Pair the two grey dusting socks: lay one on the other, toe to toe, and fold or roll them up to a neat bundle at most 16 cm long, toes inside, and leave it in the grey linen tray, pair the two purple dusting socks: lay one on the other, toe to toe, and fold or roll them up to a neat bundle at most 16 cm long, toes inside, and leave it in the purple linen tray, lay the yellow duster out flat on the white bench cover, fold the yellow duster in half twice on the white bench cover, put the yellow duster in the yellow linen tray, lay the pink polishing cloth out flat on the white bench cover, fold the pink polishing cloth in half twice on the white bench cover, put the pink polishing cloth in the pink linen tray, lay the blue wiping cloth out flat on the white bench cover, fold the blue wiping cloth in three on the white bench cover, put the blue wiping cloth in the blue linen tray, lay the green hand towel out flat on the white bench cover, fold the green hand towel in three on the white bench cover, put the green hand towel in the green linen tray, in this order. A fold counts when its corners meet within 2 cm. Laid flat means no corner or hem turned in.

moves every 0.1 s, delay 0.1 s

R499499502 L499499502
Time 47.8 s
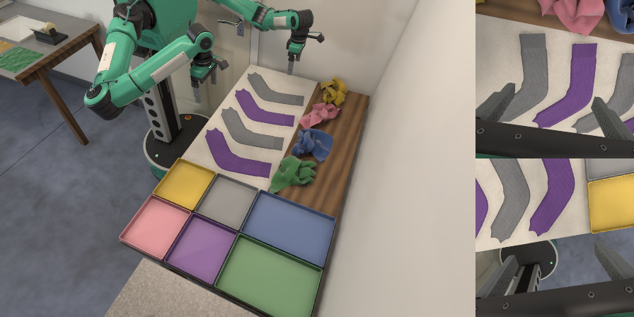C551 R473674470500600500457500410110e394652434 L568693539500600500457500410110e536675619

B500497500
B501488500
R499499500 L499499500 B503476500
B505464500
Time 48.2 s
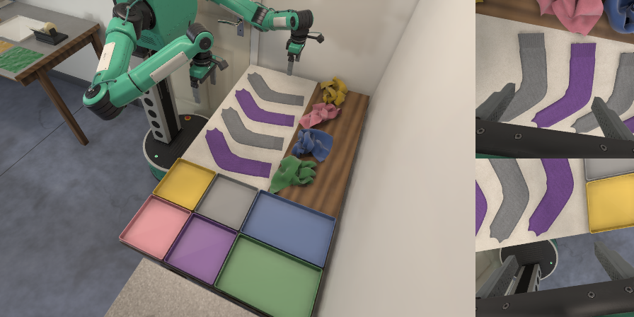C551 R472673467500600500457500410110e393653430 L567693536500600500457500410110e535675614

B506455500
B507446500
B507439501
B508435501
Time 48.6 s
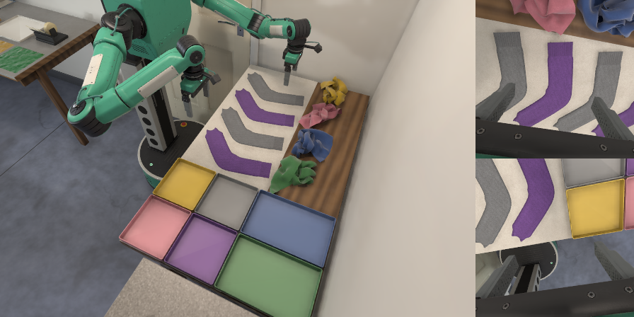C551 R465674445500600500457500410110e386653409 L560693514500600500457500410110e528675593

B508433500
B508434500
B508435500
B508441500
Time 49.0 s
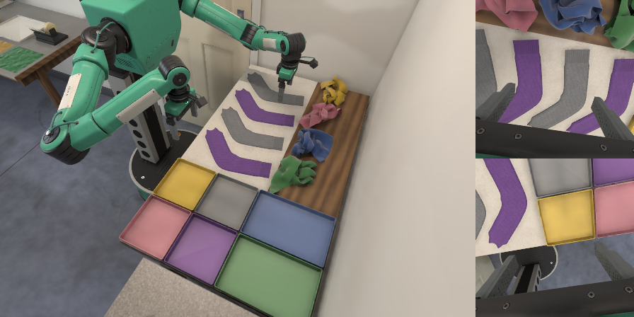C551 R457674418500600500457500409110e378653383 L551693487500600500458500409110e519675567

B507448500
B505458500
B504467500
B502479500
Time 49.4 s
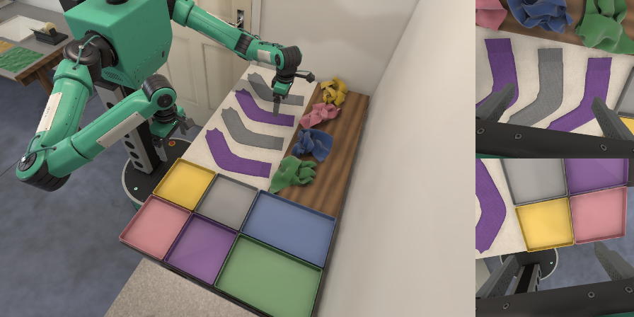C551 R451674400500600500457500409110e372653365 L546693470500600500458500409110e513675550

B501491500
hold
hold
hold
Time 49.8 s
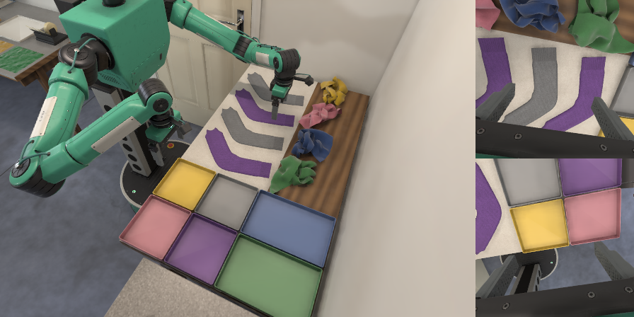C551 R450674399500600500458500409110e372653363 L545693468500600500458500409110e513675548

hold
hold
hold
hold
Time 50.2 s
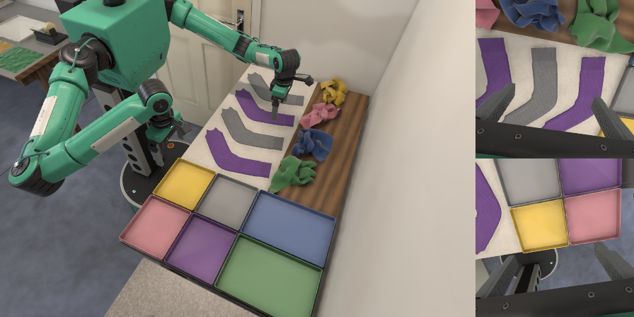C551 R450674398500600500457500409110e371652363 L545693467500600500458500409110e513675547

hold
hold
hold
L498500509500498500496e502500508
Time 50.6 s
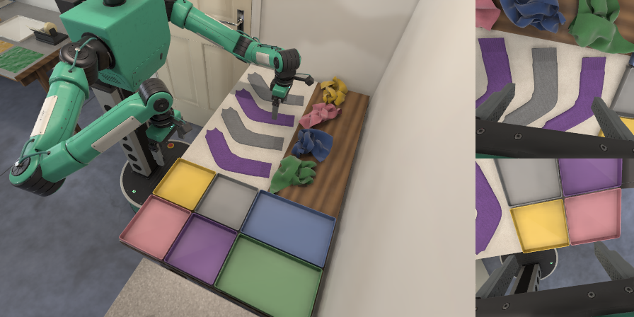C551 R450674398500600500458500409110e371652363 L545693468500600500458500409110e513675547

L497501518500496500492e504501517
L498503526500495500500e505503525
L498503529500495500496e505503528
L498504533500494500500e507500535
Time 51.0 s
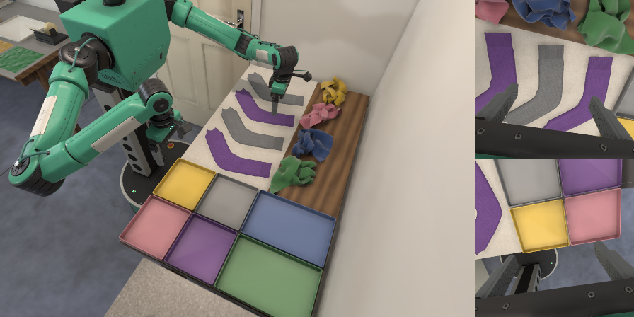C551 R450674399500600500458500409110e371652363 L544694475500600500463500407098e514676554

L496504536500493500495e508494542
L495504539500492500500e508490546
L495504541500491501496e507487548
L495505544500491501500e505483552
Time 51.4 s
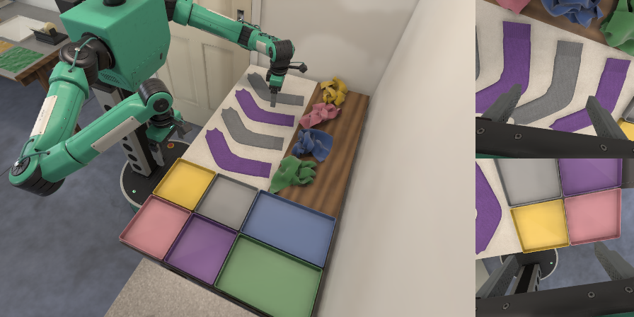C551 R450674398500600500458500409110e371652363 L543697490501600500473501404089e517674571

L495505547500491500496e503477555
L495506549500490500500e499474557
L495509550500489501496e494485553
L495509552499489501500e488495550
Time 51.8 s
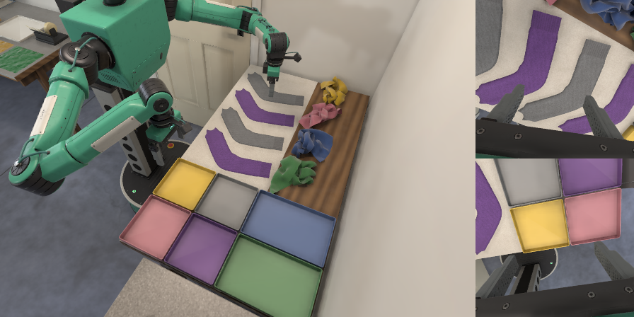C551 R450674399500600500458500409110e371652363 L541699509501600501486501401081e518666594

L495510553500489501496
L495508554500489500500
L494510555500488500496
L494512556500488500500
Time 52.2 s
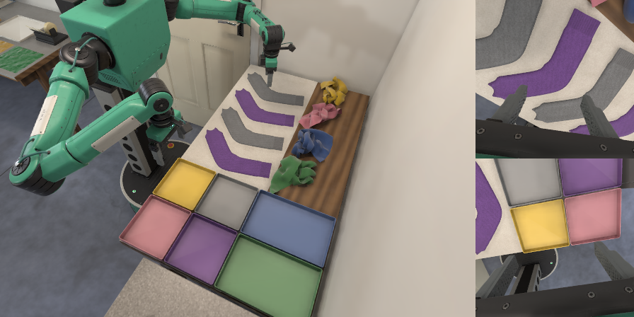C551 R450674399500600500458500409110e371653363 L538704534500600500505500400073e509664621

L495513556500488500496
L494514555500488501500
L494512550500489501500
L495507532500493500500
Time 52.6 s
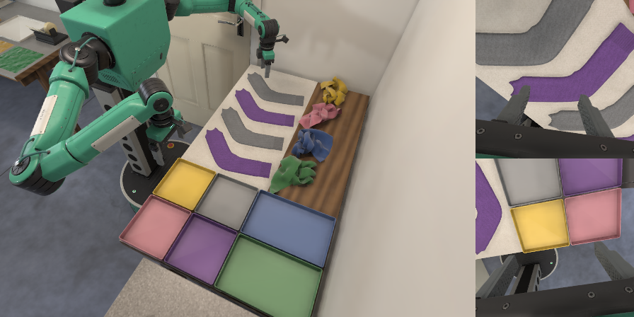C551 R450674399500600500458500409110e371653363 L536710554500600500520500402069e499661637

hold
L499500501
hold
L499499500 B500499500
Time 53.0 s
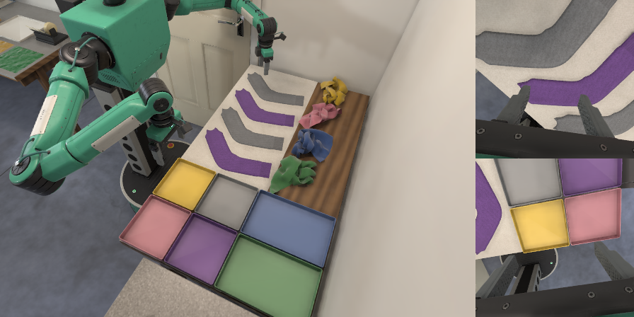C551 R450674399500600500458500409110e371653363 L536711559500600500524500403069e494659643

B500490500
B500475500
B500462500
B500458500
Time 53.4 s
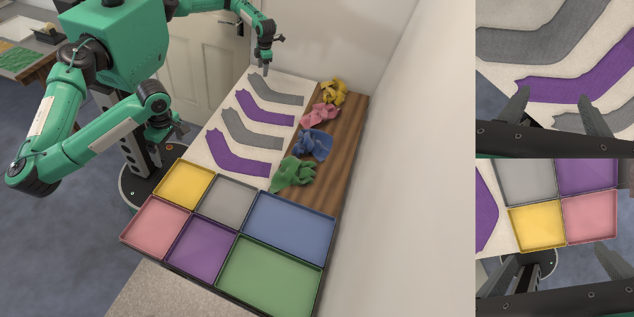C551 R447673392500600500458499409110e367653355 L532711552500600499524499403069e491659635

B500463499
B500478499
hold
hold
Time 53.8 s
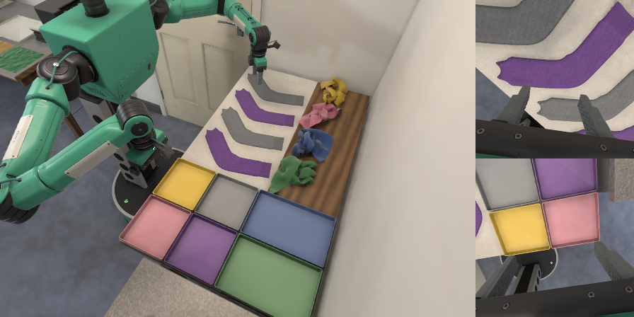C551 R441674380500600501457501410110e363653345 L527710541500600500524500403069e486659626

hold
hold
hold
hold
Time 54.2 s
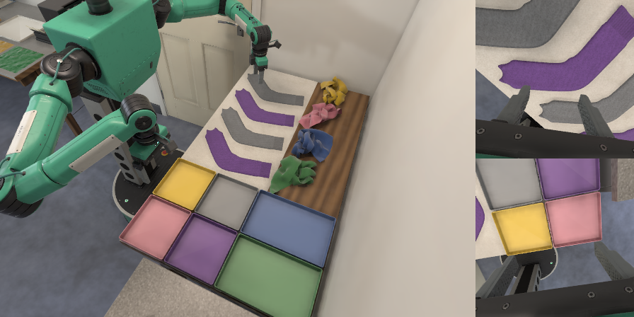C551 R442674382500600500457500410110e363653346 L528711542500600500524500403069e486659626

hold
hold
L500501509500499500497
L499503517500497500490
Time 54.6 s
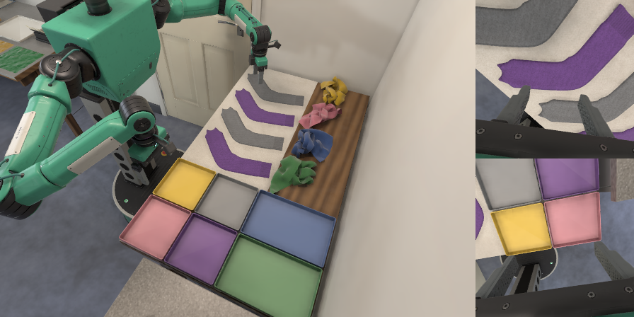C551 R442674382500600500457500410110e363653346 L528711542500600500524500403069e486659626

L499506525500496500496
L499508529500496500500
L500509534500495500497
L499510537500494500494
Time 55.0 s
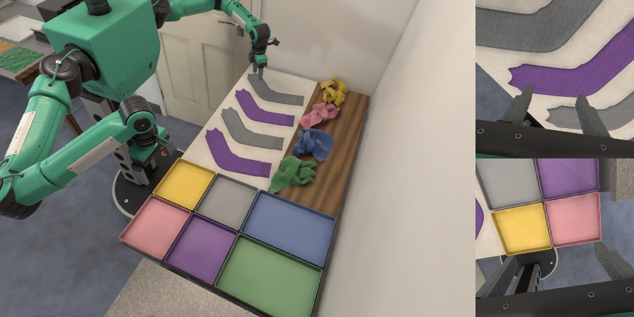C551 R442674382500600500457500410110e363653346 L528714553500600500529500404061e481655632

L500511541500493500500
L500513543500493500496
L500516545500493500500
L500516544500493500500
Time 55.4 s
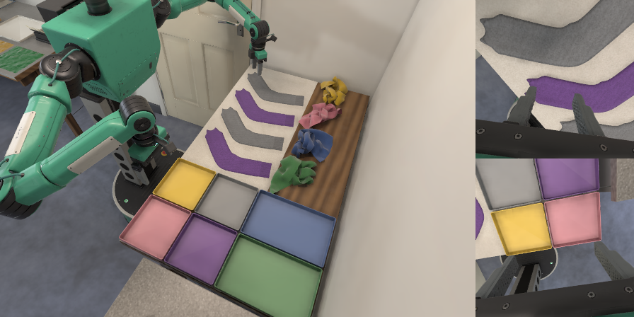C551 R442674382500600500457500410110e363653346 L528719570500600500538500408052e472648640

L499510528
L499503511500498499500
hold
hold
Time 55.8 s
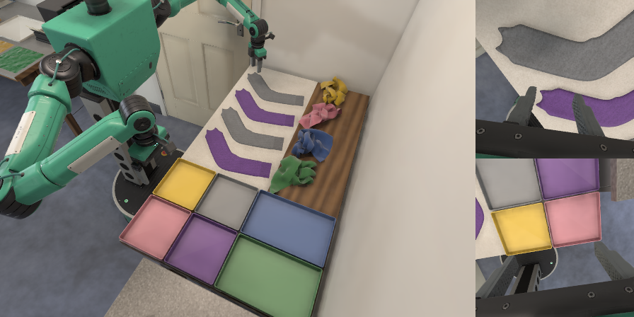C551 R442674382500600500457500410110e363653346 L528723580500600499544499410052e466643644

hold
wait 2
L498498499
hold
hold
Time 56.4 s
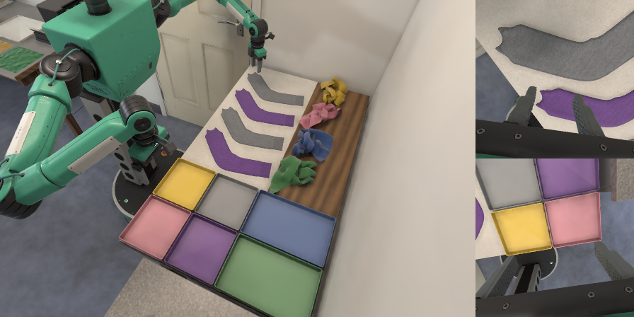C551 R442674382500600500457500410110e363653346 L528723579500600500544499410052e466642644

hold
L499509518500497500497
L499519535500494500504
L499525542500493500500
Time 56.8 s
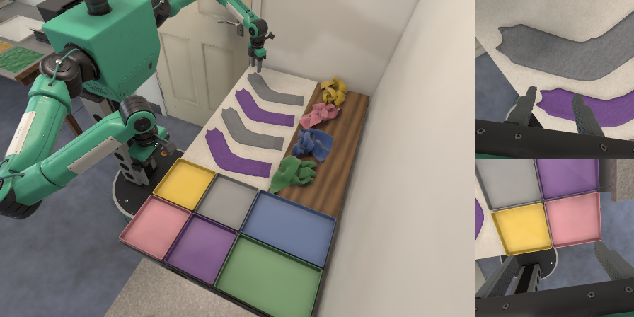C551 R442674381500600500457500410110e363653346 L528724582500600500545500411049e465642645

L499526539500493500497
L499527533500493500500
L500527528500494500496
L499527522500494500500
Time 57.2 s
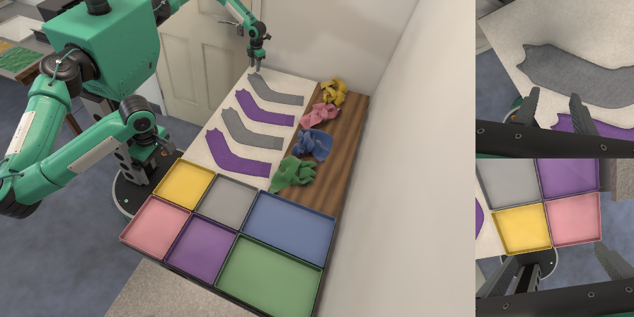C551 R442674382500600500457500410110e363653346 L528737599500600499555500416039e461638647

L499527516500495500497
L499524510501496499500
L499519506501497499500
L499510502500498500500
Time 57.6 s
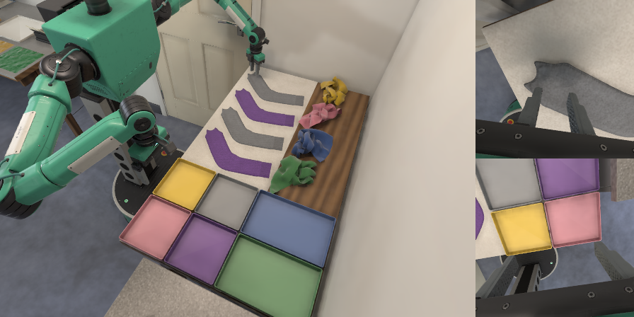C551 R442674382500600500457500410110e363653346 L528747605500600500560500420036e462640646

hold
L499499500
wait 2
L499501500
L499504500
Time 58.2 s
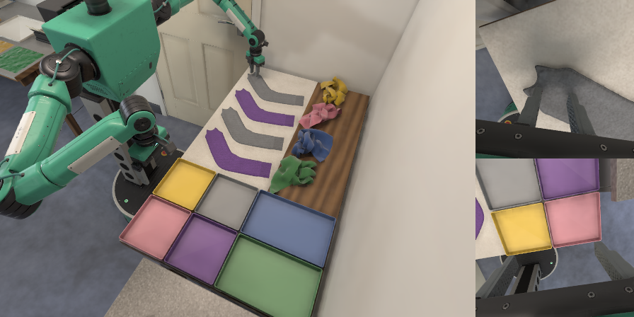C551 R442674382500600500457500410110e363653346 L528750606500600500561500421036e463642646

L498507499
L498508499501500499500
L498507499
L499505499
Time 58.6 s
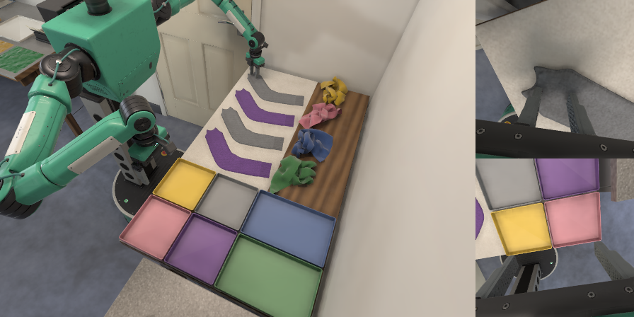C551 R442674382500600500457500410110e363653346 L528753606500600500561500421036e464643646

hold
hold
hold
L499500500500500500493
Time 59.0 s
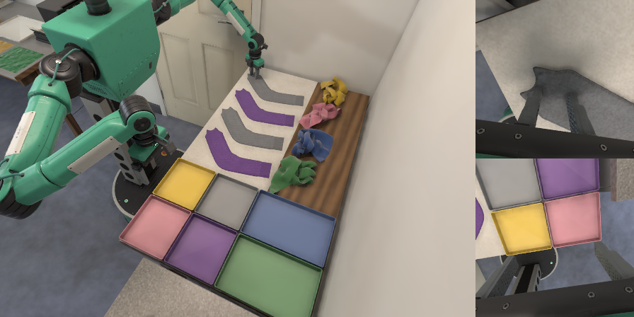C551 R442674382500600500457500410110e363653346 L528754605500600500561500421036e464644645

hold
L499500500
hold
L499500500500500500494
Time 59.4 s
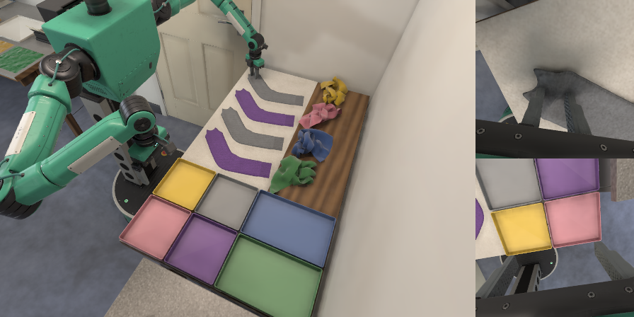C551 R442674382500600500457500410110e363653346 L528754605500600500561500421029e464644645

hold
L499500500500500500494
hold
L499500500500500500493
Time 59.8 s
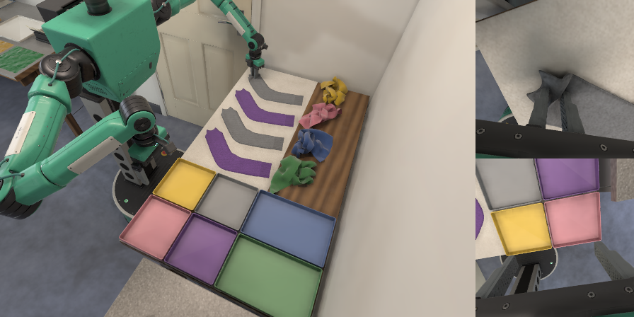C551 R442674382500600500457500410110e363653346 L528754605500600500561500421018e464644645

hold
L499500501500500500497
hold
hold
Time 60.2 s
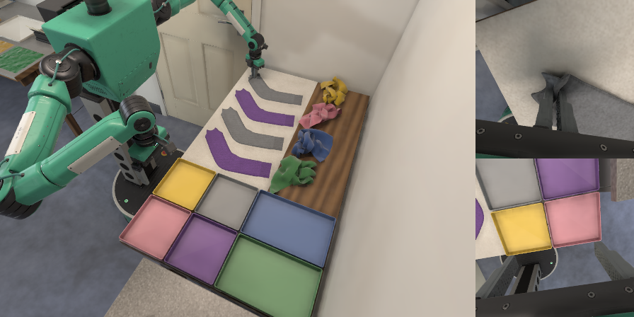C551 R442674382500600500457500410110e363653346 L528754605500600500561500421007e464644645

L499500501500500500495
hold
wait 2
L502495497
L505489493
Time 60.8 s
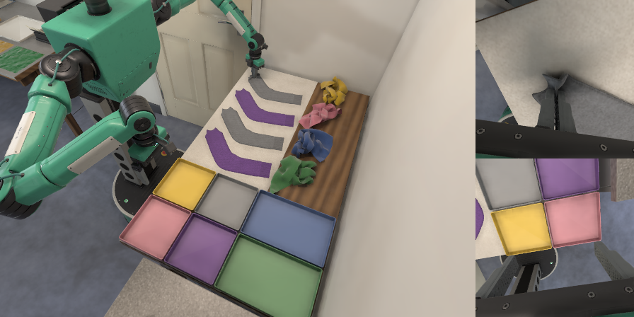C551 R442674382500600500457500410110e363653346 L528754605500600500561500421003e464644645

L508485489
L509483488
L510480486
L511478485
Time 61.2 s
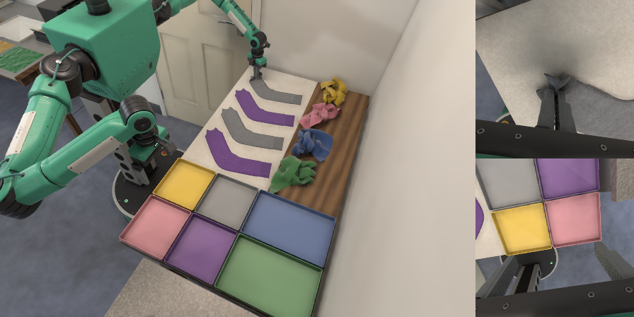C551 R442674382500600500457500410110e363653346 L531749601500600500561500421003e465645645

L512476483
L513474482
L514472480
L514471479
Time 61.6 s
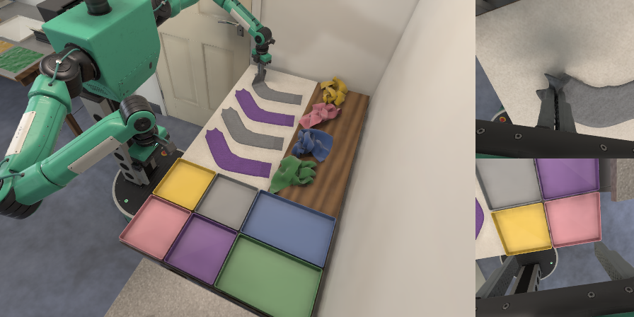C551 R442674382500600500457500410110e363653346 L537740595500600500561500421003e467646643

L515469477
L516469478e515507489
L517467478
L517466478
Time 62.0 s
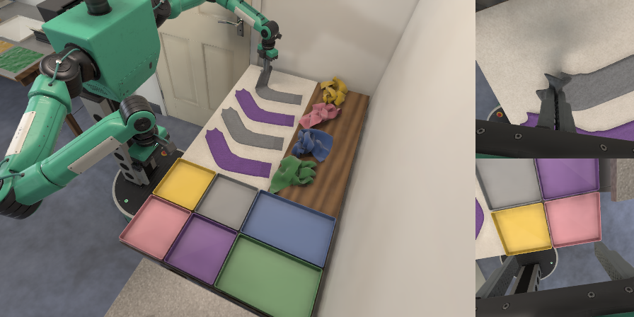C551 R442674382500600500457500410110e363653346 L543727585500600500561500421003e471649640

L516466476
L517465475
L519464474
L519464475
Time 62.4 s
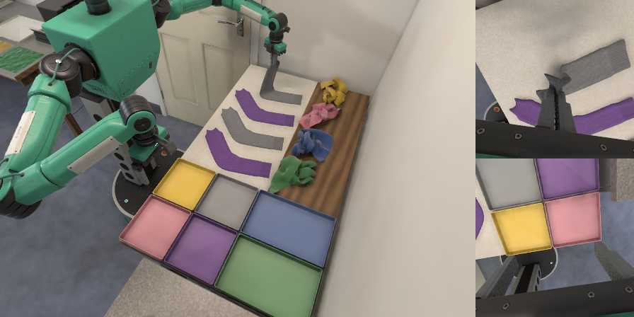C551 R442674382500600500457500410110e363652346 L551713576500600500561500421003e478652635

L519464475
L519464475e526501473
L519465475e526498472
L518465475
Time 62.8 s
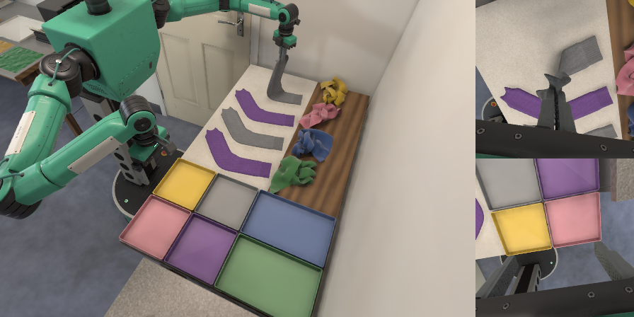C551 R442674382500600500457500410110e363652346 L559699565500600500561500421003e488654625

L517466476
L516466477
L515468478
L514470479
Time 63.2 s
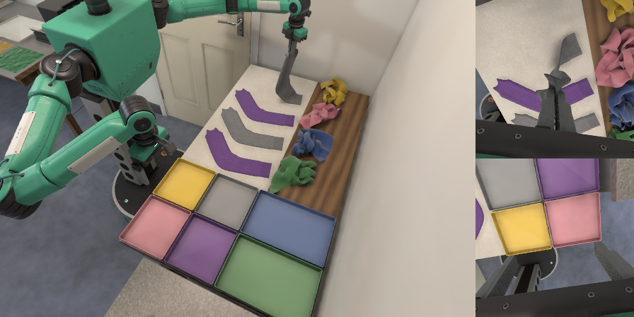C551 R442674382500600500457500410110e363652346 L567684555500600500561500421003e498652613

L514471480e518482474
L514473482e515478477
L512475483e513478478
L510478484e511480479
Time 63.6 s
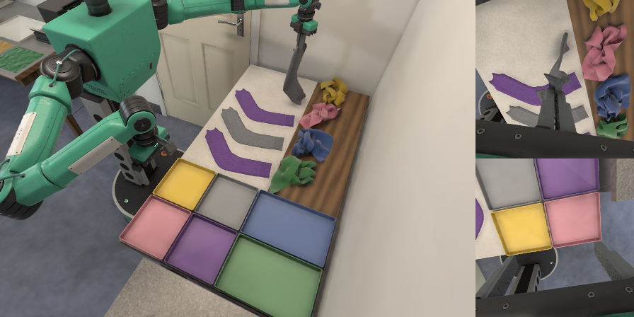C551 R442674382500600500457500410110e363653346 L574673547500600500561500421003e505646603

L509479485e510484479
L508482487e509485481
Re503501500 L507485490e506483484
L505487492
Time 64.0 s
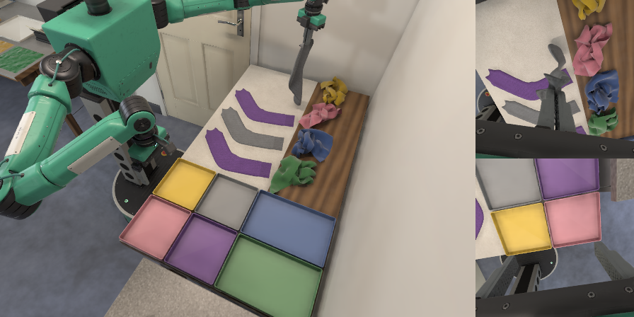C551 R442674382500600500457500410110e363653346 L578664540500600500561500421003e509638596

L502492496
L500496499
hold
hold
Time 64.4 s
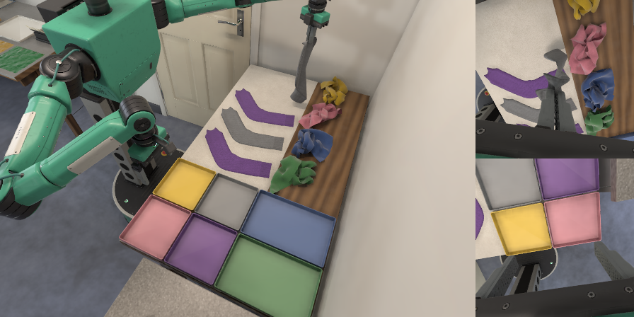C551 R442674381500600500457500410110e363652346 L580661538500600500561500421003e510635593

hold
hold
L498499499
L497499498
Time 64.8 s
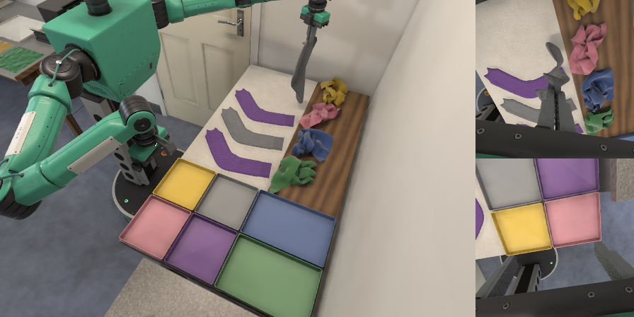C551 R442674381500600500457500410110e363652346 L580661538500600500561500421003e510635593

L496499495
L495500492
L493500489
L492499487
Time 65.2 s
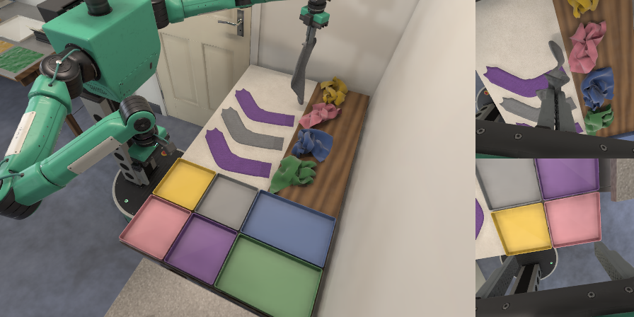C551 R442674381500600500457500410110e363652346 L579661535500600500561500421003e510635592

L490498484e502496493
L489499482e502490494
L488498479e503492491
L488498476
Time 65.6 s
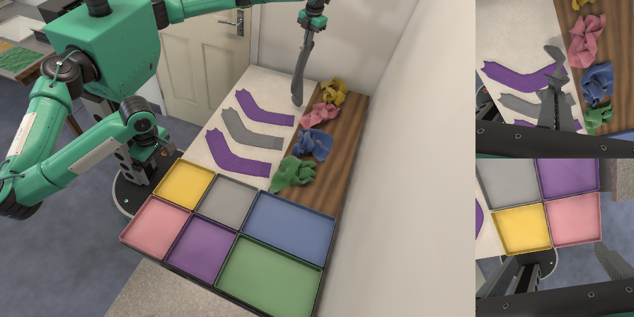C551 R442674381500600500457500410110e363652346 L575661528500600500561500421003e511632590

L487501474
L486498471
L485499469e505496482
L484499468e504490483
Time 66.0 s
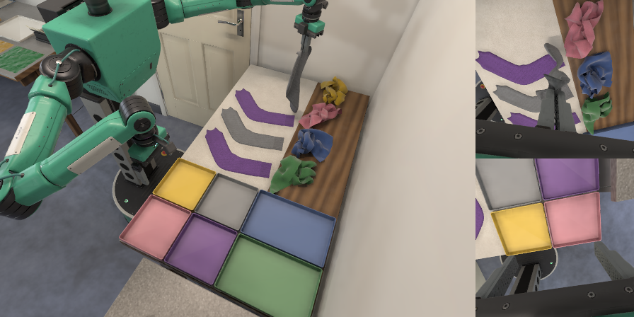C551 R442674381500600500457500410110e363652345 L571661518500600500561500421003e512633586

L483499468e504490482
L483499468
L483500467
L483499467
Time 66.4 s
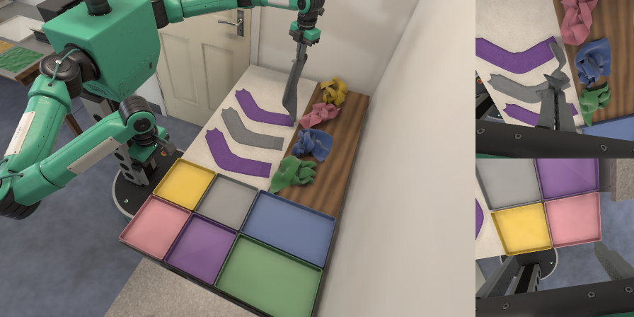C551 R442674381500600500457500410110e363652346 L564661504500600500561500421003e514630579

L483499467
L484498468
L484498469
L484499470e502496475
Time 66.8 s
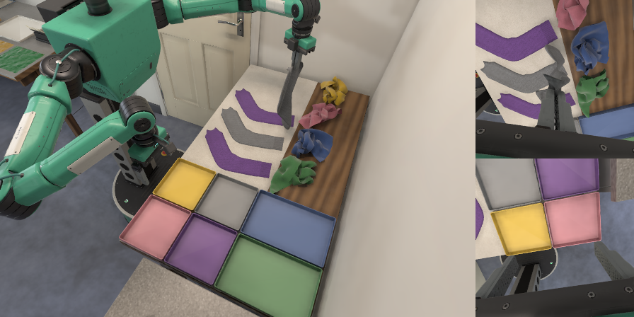C551 R442674381500600500457500410110e363652346 L557661488500600500561500421003e515630567

L484499471
L486499473
L487499475
L488499476
